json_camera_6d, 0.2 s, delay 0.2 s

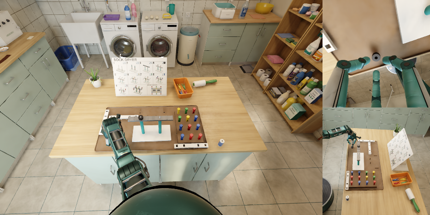R -275 193 876, 0 66 75, 66 56 -50, 36, tips 0 -26 152, 23 13 152, -23 13 152. Base. Head 5 49. Camera 1714, 0 -66 -75
{"arm": {"position": [-0.275, 0.193, 0.876], "rotation": [0.751, -0.497, 0.435, 0.661, 0.562, -0.498], "gripper": 0.036, "thumb": [0.000, -0.026, 0.152], "index": [0.023, 0.013, 0.152], "middle": [-0.023, 0.013, 0.152]}, "base": [0.000, 0.000, 0.000], "head": [0.080, 0.853]}

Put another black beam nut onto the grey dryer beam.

{"arm": {"position": [-0.276, 0.201, 0.886], "rotation": [0.744, -0.503, 0.440, 0.668, 0.560, -0.489], "gripper": 0.036, "thumb": [0.000, -0.026, 0.153], "index": [0.023, 0.013, 0.152], "middle": [-0.022, 0.013, 0.152]}, "base": [0.000, 0.000, 0.000], "head": [0.081, 0.854]}
